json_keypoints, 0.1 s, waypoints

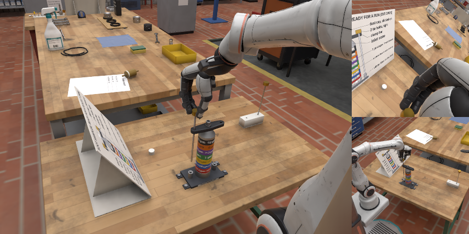R 517 -8 307, -2 -1 -100, 96 28 -2, 15, tips 23 47 177, 34 82 177, 10 86 177, -14 61 80, -31 59 72. Base. Camera -100 295 725, 78 -30 -55, -34 -94 3
{"arm": {"points": [519.3, -6.7, 427.1, 500.4, -12.5, 307.5, 534.0, -2.8, 306.8], "thumb": [22.7, 47.4, 176.6], "index": [33.6, 81.7, 177.3], "middle": [9.7, 85.7, 176.8], "ring": [-14.3, 60.9, 79.5], "little": [-31.0, 59.3, 72.3]}, "base": [0.0, 0.0, 0.000]}

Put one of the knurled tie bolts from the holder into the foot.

{"arm": {"points": [517.7, -6.2, 414.7, 507.9, -10.1, 294.7, 527.6, -4.5, 294.6], "thumb": [24.3, 68.4, 169.5], "index": [32.0, 73.3, 174.8], "middle": [7.9, 73.6, 171.9], "ring": [-14.5, 61.3, 79.0], "little": [-30.2, 58.7, 72.3]}, "base": [-0.1, 0.4, 0.000]}
